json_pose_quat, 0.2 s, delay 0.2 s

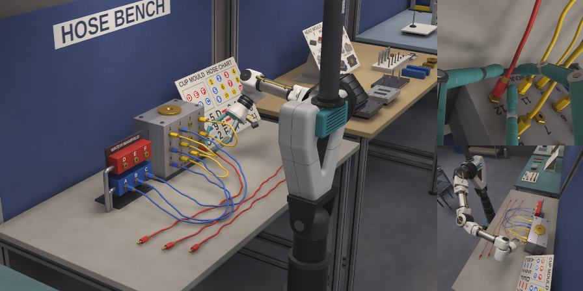R 651 -396 64, 22 67 -71, 1 73 69, 24, tips 0 -17 199, 15 9 199, -16 13 201. Base. Camera -831 1565 1159, 54 -74 -40, -80 -60 0
{"arm": {"position": [0.651, -0.396, 0.064], "rotation": [0.103, 0.046, 0.923, 0.367], "gripper": 0.024, "thumb": [0.000, -0.017, 0.199], "index": [0.015, 0.009, 0.199], "middle": [-0.016, 0.013, 0.201]}, "base": [0.000, 0.000, 0.000]}

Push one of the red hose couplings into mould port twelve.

{"arm": {"position": [0.644, -0.389, 0.062], "rotation": [0.121, 0.029, 0.920, 0.371], "gripper": 0.022, "middle": [-0.015, 0.009, 0.199]}, "base": [0.000, 0.000, -0.001]}
